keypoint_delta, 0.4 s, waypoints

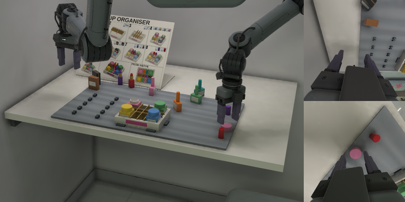R 293 717 1502, 0 100 0, -86 0 -52, 56. L -313 624 1773, 0 100 0, 87 0 -49, 66. Base. Camera 767, 1 40 92, 100 -3 0

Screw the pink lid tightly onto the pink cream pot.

R496524497499501500499500500 L500500500 B500500500
